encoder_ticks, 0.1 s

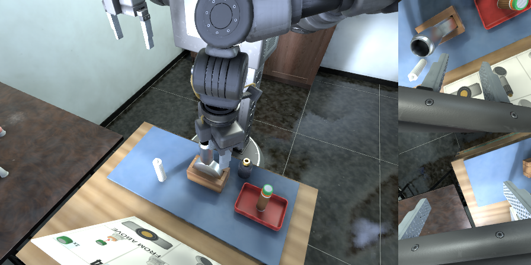R joints 128 20 -84 124 -84 40 -162, 370 -113 356, 0 0 -100, 0 100 0, 110. L joints 123 31 -119 109 -70 22 131, 504 241 224, 0 0 -100, 57 82 0, 48. Torso joints 690. Camera 761 380 623, -54 -40 -74, -55 83 -4
3506,2275,1090,3459,1097,2503,208,110,3445,2396,691,3293,1250,2304,3534,48,690

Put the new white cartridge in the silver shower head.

3505,2276,1089,3459,1097,2502,207,110,3416,2313,723,3236,1254,2313,3571,48,690
